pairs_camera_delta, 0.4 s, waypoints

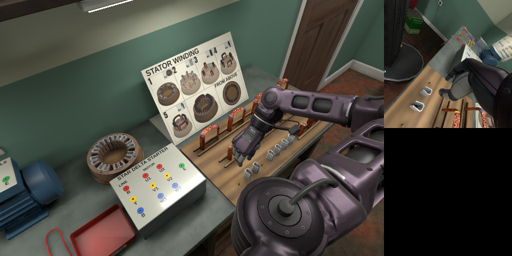R 160 98 664, 4 67 74, -79 47 -39, 13, tips 13 21 104, 13 58 105, 5 36 62, -9 34 55, -18 34 49. Base. Camera 674, -4 -67 -74

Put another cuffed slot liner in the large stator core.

position x=+22 y=+28 z=+21 rotation rx=+0.0 ry=-0.6 rz=-1.0 grip=+1 thumb thumb_x=+0 thumb_y=+0 thumb_z=+0 index index_x=+0 index_y=+0 index_z=+0 middle middle_x=+0 middle_y=+0 middle_z=+0 ring ring_x=+0 ring_y=+0 ring_z=+0 little little_x=+0 little_y=+0 little_z=-1 | base forward=+0 left=+0 turn_left=+0.0
